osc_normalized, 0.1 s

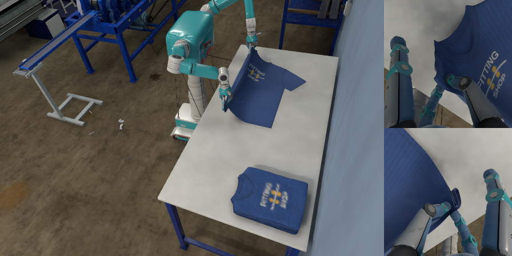R 437 -481 143, 9 0 -100, -99 3 -9, 3, tips 0 -3 123, 76 0 122, 0 13 122, -75 0 122. L 451 143 141, 10 0 -100, 100 -2 10, 1, tips 0 3 123, 84 0 118, 0 -11 123, -76 0 121. Base. Camera 862 -1801 1425, -32 60 -74, 92 37 -11

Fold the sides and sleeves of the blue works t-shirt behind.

[-0.031, 0.001, -0.027, -0.001, -0.020, 0.000, 1.00, 0.000, 0.000, 0.000, 0.000, 0.000, 0.000, 0.000, 0.000, 0.000, 0.000, 0.000, 0.000, -0.030, 0.002, -0.030, 0.004, -0.015, 0.000, 1.00, 0.000, 0.000, 0.000, 0.000, 0.000, 0.000, 0.000, 0.000, 0.000, 0.000, 0.000, 0.000, 0.000, 0.000, 0.000]
